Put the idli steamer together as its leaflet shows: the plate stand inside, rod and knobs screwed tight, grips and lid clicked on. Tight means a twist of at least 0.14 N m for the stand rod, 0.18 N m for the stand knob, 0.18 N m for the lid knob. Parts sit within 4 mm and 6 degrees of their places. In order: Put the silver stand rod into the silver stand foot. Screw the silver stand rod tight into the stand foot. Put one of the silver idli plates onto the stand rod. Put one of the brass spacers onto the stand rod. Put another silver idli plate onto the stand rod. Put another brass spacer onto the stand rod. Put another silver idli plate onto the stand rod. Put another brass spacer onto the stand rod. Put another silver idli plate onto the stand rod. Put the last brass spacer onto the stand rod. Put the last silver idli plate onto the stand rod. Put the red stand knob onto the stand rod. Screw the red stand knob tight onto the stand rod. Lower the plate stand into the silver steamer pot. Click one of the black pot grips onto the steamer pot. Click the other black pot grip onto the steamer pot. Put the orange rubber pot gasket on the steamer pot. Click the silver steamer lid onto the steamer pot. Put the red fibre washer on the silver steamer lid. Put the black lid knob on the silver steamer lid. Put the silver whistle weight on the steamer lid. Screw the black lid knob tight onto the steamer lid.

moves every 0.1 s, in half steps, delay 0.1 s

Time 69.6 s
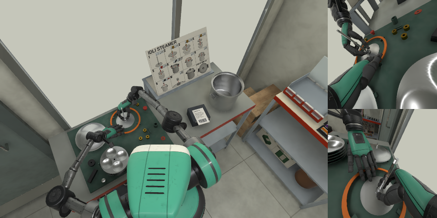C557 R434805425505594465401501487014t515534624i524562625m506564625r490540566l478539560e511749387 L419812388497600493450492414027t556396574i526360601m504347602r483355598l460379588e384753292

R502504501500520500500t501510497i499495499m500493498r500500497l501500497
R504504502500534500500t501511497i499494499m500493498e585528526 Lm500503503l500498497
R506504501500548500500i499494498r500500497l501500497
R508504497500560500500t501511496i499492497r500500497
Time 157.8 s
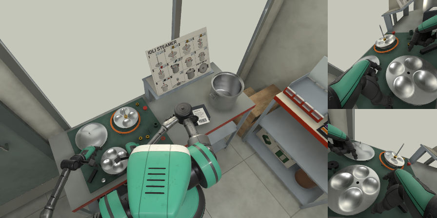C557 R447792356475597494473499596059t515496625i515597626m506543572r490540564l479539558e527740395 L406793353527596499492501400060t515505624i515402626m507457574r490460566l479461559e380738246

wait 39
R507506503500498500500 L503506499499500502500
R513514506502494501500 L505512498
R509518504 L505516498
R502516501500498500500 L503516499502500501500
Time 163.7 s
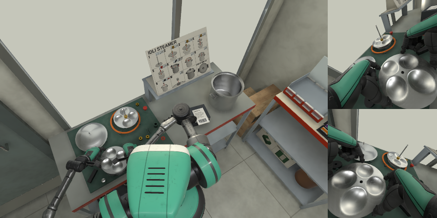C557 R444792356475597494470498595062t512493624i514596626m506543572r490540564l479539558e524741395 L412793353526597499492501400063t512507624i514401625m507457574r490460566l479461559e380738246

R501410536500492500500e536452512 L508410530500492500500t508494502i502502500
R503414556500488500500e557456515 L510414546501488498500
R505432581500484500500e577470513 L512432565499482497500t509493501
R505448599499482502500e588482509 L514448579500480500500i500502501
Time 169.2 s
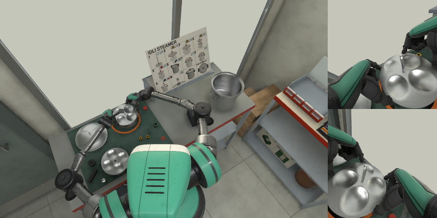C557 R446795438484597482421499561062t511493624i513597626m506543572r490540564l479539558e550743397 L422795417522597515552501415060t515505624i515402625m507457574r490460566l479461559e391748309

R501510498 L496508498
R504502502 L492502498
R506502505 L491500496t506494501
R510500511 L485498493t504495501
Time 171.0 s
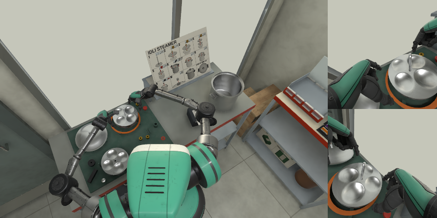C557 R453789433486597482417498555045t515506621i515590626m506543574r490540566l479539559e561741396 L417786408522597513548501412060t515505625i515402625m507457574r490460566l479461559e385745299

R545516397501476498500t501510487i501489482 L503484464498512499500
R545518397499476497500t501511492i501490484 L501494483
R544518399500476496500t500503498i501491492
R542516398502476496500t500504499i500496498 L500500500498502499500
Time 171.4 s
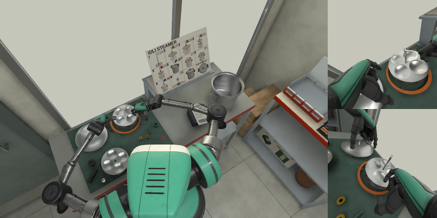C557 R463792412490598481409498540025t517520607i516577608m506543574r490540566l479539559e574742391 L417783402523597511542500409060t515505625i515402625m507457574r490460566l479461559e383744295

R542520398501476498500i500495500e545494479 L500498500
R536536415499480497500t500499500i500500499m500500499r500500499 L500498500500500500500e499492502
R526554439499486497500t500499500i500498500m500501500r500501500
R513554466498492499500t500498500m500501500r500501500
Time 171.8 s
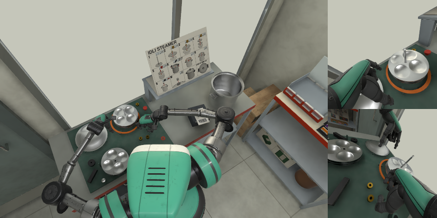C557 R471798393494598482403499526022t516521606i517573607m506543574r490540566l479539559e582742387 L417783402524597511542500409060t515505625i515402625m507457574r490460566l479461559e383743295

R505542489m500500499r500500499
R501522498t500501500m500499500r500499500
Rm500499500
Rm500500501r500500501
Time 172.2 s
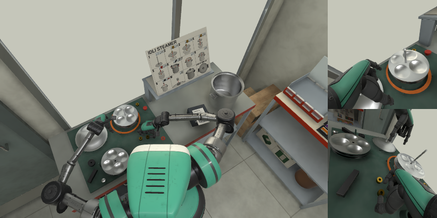C557 R472805390495598481403499524022t516520606i517571608m506544573r490540565l479539559e582744387 L417783402524597511542500409060t515505625i515402625m507457574r490460566l479461559e383743295

Ri500499500r500501500
Rm500500499r500500499l500500499
Rt500501500m500500499r500500499l501500500
Rm500500501r500500501l500500501
Rm500500501r500500501l500500501
R502502501
R506516507501498498500
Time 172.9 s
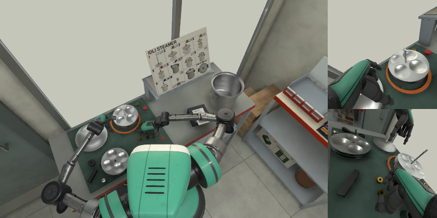C557 R472805390495598481403499524020t516522606i517571608m506544574r490540566l479539560e582744387 L417783402524597511542500409060t515505625i515402625m507457574r490460566l479461559e383743295

R508530512
R505534509500498500500
R502532505
R502520501
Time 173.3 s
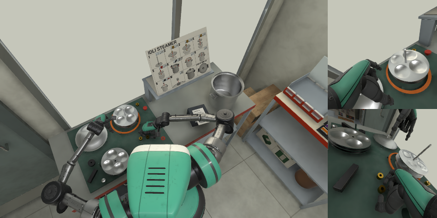C557 R473812392496598481403500522020t516522606i517571608m506544574r490540566l479539560e581746387 L417783402524597511542500409060t515505625i515402625m507457574r490460566l479461559e383743295

hold
Rt500500501
Ri500501501 L500500500
Rt500502501i500498501
R500504500500498500500t501505500i501495500
hold
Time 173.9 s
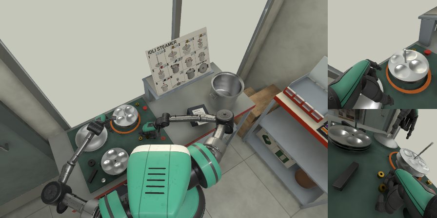C557 R473812392496598481402500522017t517524606i517569608m506544574r490540566l479539560e581746387 L417783401524597511542500409060t515505625i515402625m507457574r490460566l479461559e383743295

Ri500495500
Ri500495501
Rt500502501
Rt500502501i501495501
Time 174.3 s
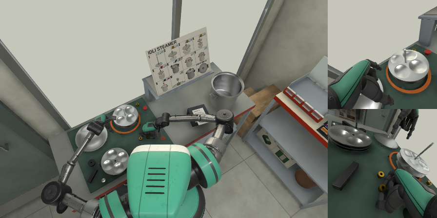C557 R473812392496598481402500522010t518528606i518563608m506543574r490540566l479539560e581746387 L417783401524597511542500409060t515505625i515402625m507457574r490460566l479461559e383743295

Rt500503500i501495500
Rt500503500i500499500
R501502498t500502499i500498499m500500499r500500499l500500499
R501498498t500504499i500496498m500500497r500500497l500500498
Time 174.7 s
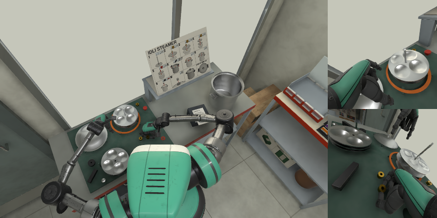C557 R473812392496598481402500522008t518529606i518562608m506543574r490540566l479539560e581746387 L417783401524597511542500409060t515505625i515402625m507457574r490460566l479461559e383743295

R500490500500502500500t500505498i501494497l501500497
R500478500m500500497r500500497l501501497
R500454500i501494498m500500497r500500497
R501432498t500501499i501495498m500500497r500500497l500500498
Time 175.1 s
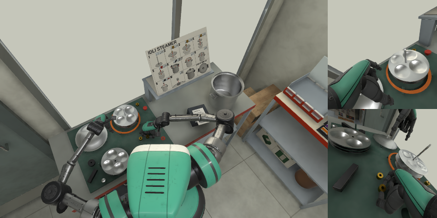C557 R473808392495598481403500523007t518531606i518561608m506544570r490540562l479540556e582745387 L417783402524597511542500409060t515505625i515402625m507457574r490460566l479461559e383743295

R499408497m500500497r500500497l500500498
R498390499498502499500t500502499m500500497r500501498e503462503
R491382505498504499500l500501499
R483384514500508500500m500501499r499501499l500501499
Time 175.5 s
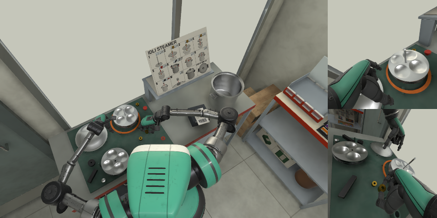C557 R473789392496598481403500524007t518530607i518561608m506544567r490541560l479540554e583740387 L417783402524597511542500409060t515505625i515402625m507457574r490460566l479461559e383743295

R464398532500516500500t500503498i501494497m500501499r499501498l500501499
R445416548500524500500m500501498l500501498
R429442564500530500500t500501499i501495498m500500499r500501499l500500499
R418466573500534500500r500501500l501500500e415482532
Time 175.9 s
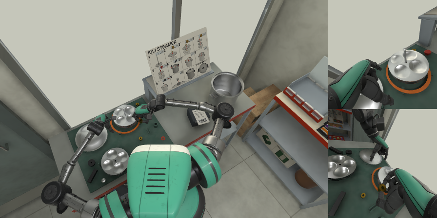C557 R462768402492598482408500540007t518531607i518561608m506545565r490542558l478541552e572734393 L417783402524597511542500409060t515505625i515402625m507457574r490460566l479461559e383743295

R414486577500538500500t499502499m500500501r500500501e411484527
R413496579502538501500e407488521
R419504575502536501500t500503498i501494497r500500499
R430510567504532502500t500504498i501493497m500500499r500501498l500500499
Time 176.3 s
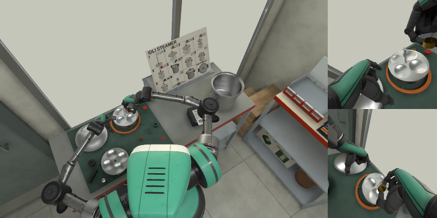C557 R443766418488598484422501562007t518531607i518561608m506545566r490542558l479541553e553731398 L417783402524597511542500409060t515505625i515402625m507457574r490460566l479461559e383743295

R454522543504522502500m500500498
R479530521502510501500t500505497i501492496l500501499
R495524506m500500498r500501499
R501510503t500503498i501494497
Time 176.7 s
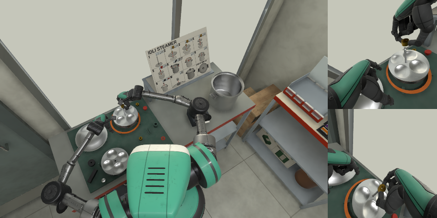C557 R437771425487598486428500570007t518531607i518561608m506545563r490543557l478542552e545733398 L417783402524597511542500409060t515505625i515402625m507457574r490460566l479461559e383743295

Rt500501499i501496498m500500501
Rm500500502r500499501l500499501
Ri500495498m500500503r500499502l501499502
Rr500499502
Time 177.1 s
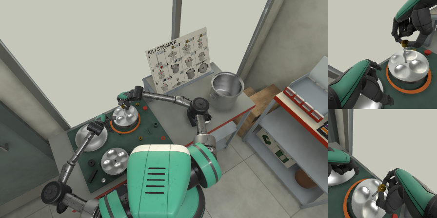C557 R437771425487598486428500570007t518531607i518562608m506545565r490542557l478541552e545733398 L417783402524597511542500409060t515505625i515402625m507457574r490460566l479461559e383743295

hold
hold
R498502499504500502500
R498506499505500502500
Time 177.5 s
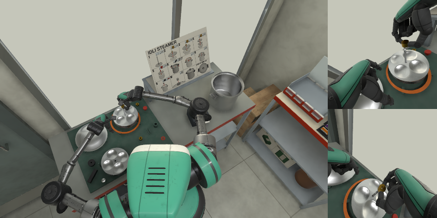C557 R437771425486598487429499570008t518530607i518561609m506545566r490542559l479541553e546733398 L417783402524597511542500409060t515505625i515402625m507457574r490460566l479461559e383743295

R500510500505500502500
R499510502505500502500
R499510502
R500510500
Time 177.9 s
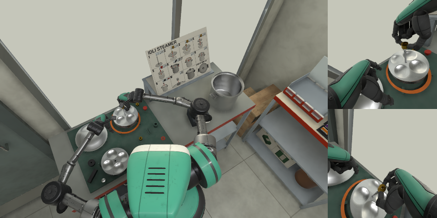C557 R436773425484598491429495570008t518530607i518561609m506545566r490542559l479541553e546734398 L417783402524597511542500409060t515505625i515402625m507457574r490460566l479461559e383743295

R500510500
R500510500
hold
hold
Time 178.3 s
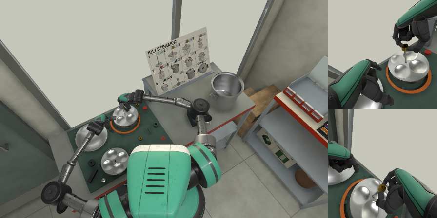C557 R436776425484598491429495570008t518530607i518561609m506545566r490542559l479541553e547735398 L417783402524597511542500409060t515505625i515402625m507457574r490460566l479461559e383743295

hold
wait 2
R500524500
R500550500e503514499
R501574498t499502499m500499501r500500501e501522498
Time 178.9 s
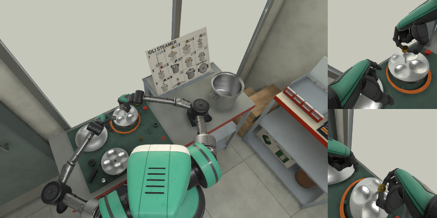C557 R436781425485598490428496570008t518530607i518561609m506545566r490542559l479541553e547737398 L417783402524597511542500409060t515505625i515402625m507457574r490460566l479461559e383743295

R500578500t499501499
R499570497
R501548498
R500524500
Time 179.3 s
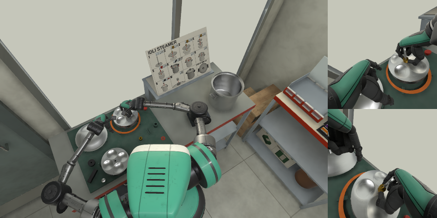C557 R436795425484598490428495570007t518530607i518561609m506544567r490542559l479541553e546742397 L417783402524597511542500409060t515505625i515402625m507457574r490460566l479461559e383743295

R501508498
hold
hold
Ri501496498 L496500476500506500500
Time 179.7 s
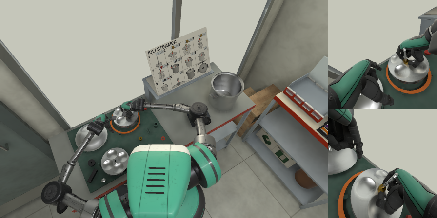C557 R436796425484598490428495570007t518530607i518561609m506544567r490542559l479541553e546743397 L417783402524597511542500409060t515505625i515402625m507457574r490460566l479461559e383743295

R502494501i501498499 L488502449500512500500
R506470505t500499500i500501500 L482504419500520500500
R516442514500502500500 L478504400502526501500
R530420525t500498500i499502500 L476506388503528499500
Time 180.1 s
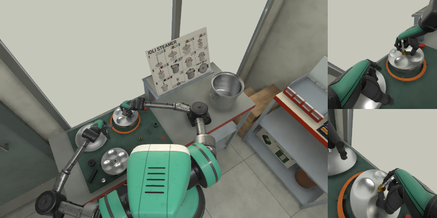C557 R438790426484598490429495570009t518529607i518563609m506544567r490542559l479541553e548741397 L414784386524597508529501404060t515505625i515402625m507457574r490460566l479461559e378742279

R539410531t499496500i499505500m500500501r500500501l500500501e530460503 L475506385501528498500
R527394519t499491500i499509499m500500504r500499503l500498502e519452502 L475506385498530499500
R510386492500502500500t498487501i499513499m500500505r500499505l500499504e504452502 L476510388498530499500
R502402448498508499500t497485509i498515506m500500505l500499504 L480528403500526500500
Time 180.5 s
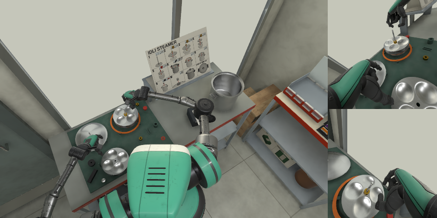C557 R443769430484598491430495571022t517520607i517572608m506543570r490541562l479540556e552732398 L408786362526597504509501400060t515505625i515402625m507457574r490460566l479461559e379738253

R503430411497516501500t498486514i498517514r500499503l500500503 L484546424501520498500
R505464388497520501500t499483515i499517516m500500502 L491550456499512497500
R507490378496520500500t501484509i500512510l500500501 L496540485498504499500
R505500373495520502500t502490503i501508503r500500501e491486500 L498524499
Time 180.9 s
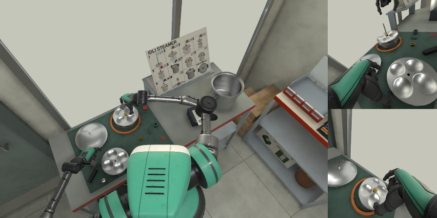C557 R444759411482598492438495578051t515502623i515593624m506543574r490540565l478540559e554728397 L406794351527596502499502400060t515505625i515402625m507457574r490460566l479461559e381736244

R504502372495520502500t500496500e478484501
R504508370496522500500e462486502
R506514371496522500500e446490502 L501498498
R506536377496520500500e436502501
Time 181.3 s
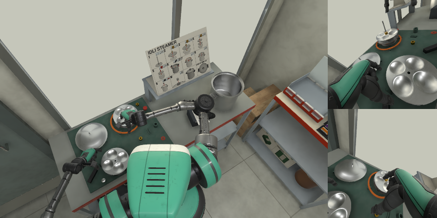C557 R446760381478597492453496588061t515495624i515598626m506543574r490540566l478539559e547725398 L406796351527596501500501400060t515505625i515402625m507457574r490460566l479461559e381737244

R503556387497518501500e427510497
R503580407497514501500
R502598428497512501500
R502610452e459552494
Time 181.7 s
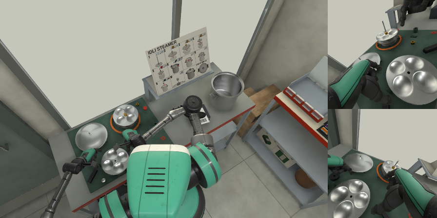C557 R446773363476597493463497593061t515495624i515598626m506543574r490540566l478539559e536727397 L406796351527596501500501400060t515505625i515402625m507457574r490460566l479461559e381736244

R501606474498504499500e474548495
R502584490e488538497
R502556496e496526498
R501526498
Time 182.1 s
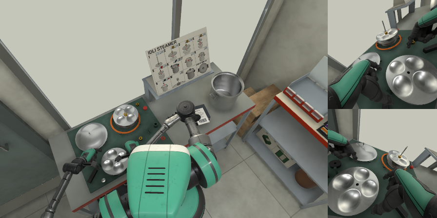C557 R446794358475597492465498594061t515495624i515598626m506543574r490540566l478539559e529739396 L406796352527596501500501400060t515505625i515402625m507457574r490460566l479461559e381737244

R501508498
hold
hold
hold
R505520504502498501500 L504520500
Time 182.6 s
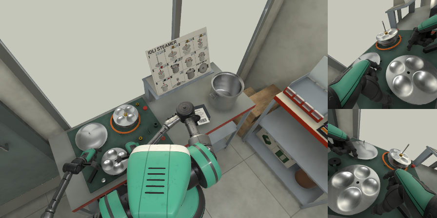C557 R446795357476597492465499594061t515495624i515598626m506543574r490540566l478539559e529739396 L406796351527596501500501400060t515505625i515402625m507456574r490460566l479461559e381737244

R506538505501494503500 L508536497
R502536501 L510534498
R495520498 L513520500
R485508495 L518508499
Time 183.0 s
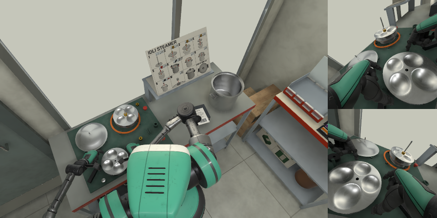C557 R447801358475596492463498593061t515495624i515598626m506543574r490540566l478539559e531742396 L408802351527596501500501400060t515505625i515402625m507457574r490460566l479461559e381738245

R479500493 L520500500
R485498493 L515498500
R493498497 L509498500
R496496500 L507496499
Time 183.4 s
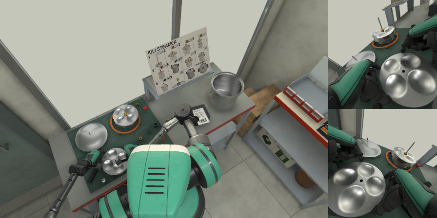C557 R444802357475596492463498593062t513494624i515598626m506543574r490540566l478539559e528743395 L411803351526596501500501400061t514505624i515401625m507457574r490460566l479461559e381739245

R496494498t503502501e492490498 L506494501
R495488498t505503501 L506488501t503499500
R495482498 L504482500t504498500
R496468500t507504501i500499500 L504470500i501502501
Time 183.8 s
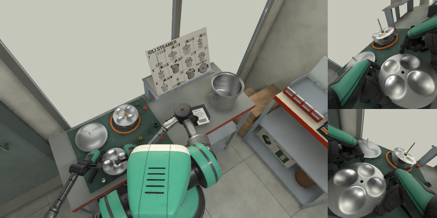C557 R443800356475596492462498593063t511493624i515599625m506543574r490540566l478539559e527742395 L412801351526596501500501400063t512507624i514400625m507457574r490460566l479461559e381738245

R497452501t507505501 L506454501t506497501
R499430506500502500500t508505502 L506432507
R500416515500504500500e512458508 L508416517t507496501
R503410532500504500500t509506502e524452509 L508410535500502500500t508496501i502503500
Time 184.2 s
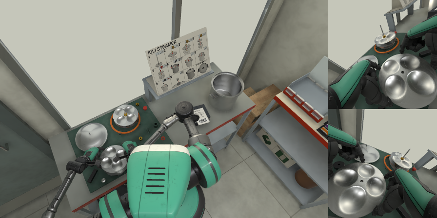C557 R443787358475597492463498593063t512493624i515599625m506543574r490540566l478539559e528736396 L412787353526597501500501400063t512507624i514400625m507457574r490460566l479461559e381736245

R506412549500506500500t510506501e534458507 L512414556500506500500t509495501e483496562
R509428568500508500500t510506501e547468508 L515430577500508500500i502504501
R510444584499510502500t510506501e554478507 L517446593500508500500
R512466594499512502500t510506501e557490506 L518466605501508498500t509495502
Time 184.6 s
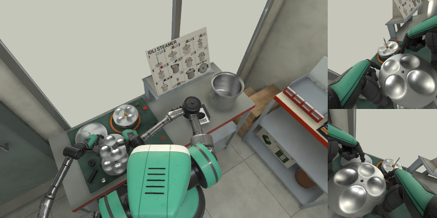C557 R445773369476597493466498594062t513494624i515599625m506543574r490540566l478539559e535729397 L413774365526597500495501400062t513506623i515400625m507457574r490460566l479461559e378736256

R512478598502512501500t511506502e556492503 L520478610501508498500
R514486599502512501500t511506502i501498501 L520488610500508500500t509494502i501505501
R514490599500512500500t511507502 L522492611502508501500
R514492599500512500500 L522494611502508501500
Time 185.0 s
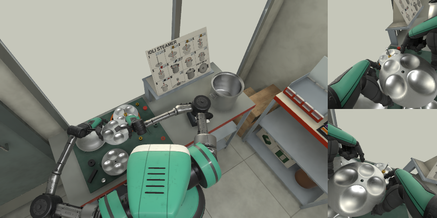C557 R448770389475597495473498596062t514494624i515599625m506543574r490540566l478539559e547728398 L416770388526597498489501401062t514506624i515401625m507457574r490460566l479461559e378738281

R512492600501512503500i501497500 L521492613503508499500t509493501
R512492600501512503500t510507501 L522492611503508499500
R512492598502512501500e516496499 L521494608502508501500t509492501i501505501
R510492588502512501500t510507501i501497501e507490499 L520492601502506501500t509492502
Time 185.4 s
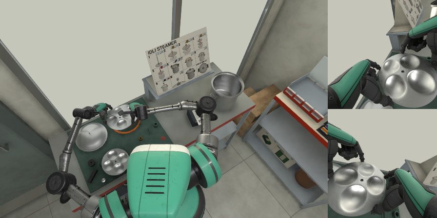C557 R452769413476597497481498598061t515495624i515599625m506543574r490540566l478539559e555729397 L419769414526596496481501402061t515506624i515401625m507457574r490460566l479461559e391738311

R509492577501510503500 L519494588503504499500
R507492556499508502500 L517492565503504499500
R503496537 L514496542
R499496517502504501500i500496501 L511496520
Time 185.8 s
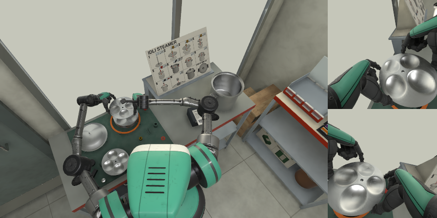C557 R454768426475597498485499599060t515496624i515599625m506543574r490540566l478539559e556728397 L421768429526596495478501403061t515506624i515401625m507457574r490460566l479461559e404735325

Li502506502
L506498501502500501500t509492501
hold
Lt508492501
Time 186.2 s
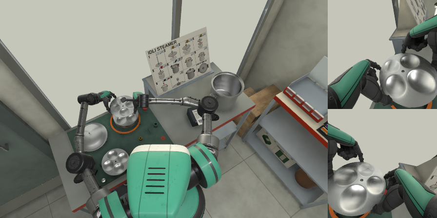C557 R454768426475597499486498599060t515496624i515598625m506543574r490540566l478539559e556728397 L421768429526597496477502403061t515505624i515401625m507457574r490460566l479461559e405735326

Rt510505501
Li501507501
hold
Rt509506501i501498501 Lt508492502
R493504501 L505502502
R490508502 L503506503t508491502
R491508500 L504506502i501506502
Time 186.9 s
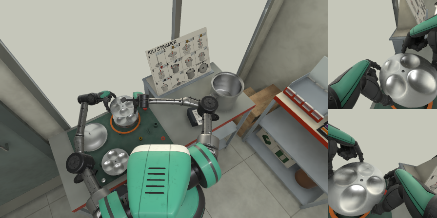C557 R454768427475597499486498599060t515495624i515598626m506543574r490540566l478539559e556728397 L421769430526597496477502403061t515506624i515402625m507457574r490460566l479461559e405735326

L506504501
R495502498i501498500 L507504499
R496504498 L509504500
R496506498 L509506500t502496501i500503501
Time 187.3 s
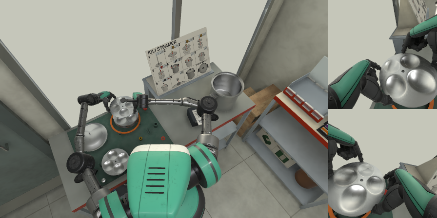C557 R453770427475597499486498599060t515495624i515598626m506543574r490540566l478539559e556729397 L420770430526597496477502403061t515505625i515401626m507457574r490460566l479461559e405735326

R496504498t508505501 L508506502t500498500i500501500m500500499r500500499l500500499
Ri500498500 Lt501499500
hold
hold
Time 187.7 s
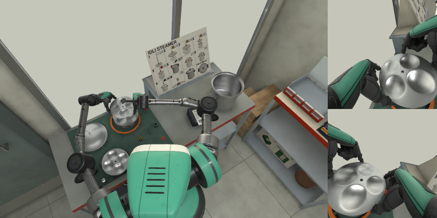C557 R454771427475597499486498599060t517495624i515598625m506543574r490540566l478539559e556730397 L421771430526597496478502403062t512506624i514401626m507456573r490460565l479461559e405736326

hold
R495504496504500502500t506505501 L504502495504500502500
R496508494507500503500 L505504494508500502500
R497508497i501499501 L505506494
